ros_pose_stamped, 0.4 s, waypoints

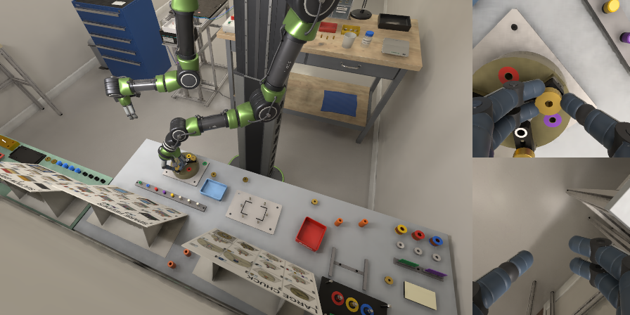R 276 -579 963, -1 0 -100, 64 77 0, 34, tips 0 -26 146, 12 25 147, -12 25 146. L 430 -155 942, 0 0 -100, 80 -60 0, 16, tips 0 17 144, 12 -15 146, -12 -17 146. Base. Camera 762 405 1808, -48 -32 -81, -50 86 -4
right_pose: {position: {x: 0.2758, y: -0.5787, z: 0.9626}, orientation: {x: -0.340, y: -0.941, z: -0.001, w: 0.004}}
right_gripper: {position: 0.0338}
right_thumb: {thumb_x: 0.0000, thumb_y: -0.0260, thumb_z: 0.1456}
right_index: {index_x: 0.0115, index_y: 0.0249, index_z: 0.1465}
right_middle: {middle_x: -0.0115, middle_y: 0.0247, middle_z: 0.1462}
left_pose: {position: {x: 0.4302, y: -0.1547, z: 0.9421}, orientation: {x: 0.895, y: 0.447, z: 0.002, w: 0.001}}
left_gripper: {position: 0.0158}
left_thumb: {thumb_x: 0.0000, thumb_y: 0.0170, thumb_z: 0.1441}
left_index: {index_x: 0.0115, index_y: -0.0145, index_z: 0.1459}
left_middle: {middle_x: -0.0115, middle_y: -0.0173, middle_z: 0.1462}
base: {forward: 0.0000, left: 0.0000, turn_left: 0.000}

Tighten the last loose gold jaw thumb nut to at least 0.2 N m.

right_pose: {position: {x: 0.2759, y: -0.5788, z: 0.9625}, orientation: {x: -0.340, y: -0.941, z: -0.001, w: 0.004}}
right_gripper: {position: 0.0342}
right_thumb: {thumb_x: 0.0000, thumb_y: -0.0266, thumb_z: 0.1455}
right_index: {index_x: 0.0115, index_y: 0.0246, index_z: 0.1465}
right_middle: {middle_x: -0.0115, middle_y: 0.0241, middle_z: 0.1461}
left_pose: {position: {x: 0.4303, y: -0.1549, z: 0.9425}, orientation: {x: 0.894, y: 0.447, z: 0.002, w: 0.002}}
left_gripper: {position: 0.0243}
left_thumb: {thumb_x: 0.0000, thumb_y: 0.0220, thumb_z: 0.1444}
left_index: {index_x: 0.0115, index_y: -0.0193, index_z: 0.1461}
left_middle: {middle_x: -0.0115, middle_y: -0.0221, middle_z: 0.1462}
base: {forward: -0.0001, left: 0.0001, turn_left: 0.000}
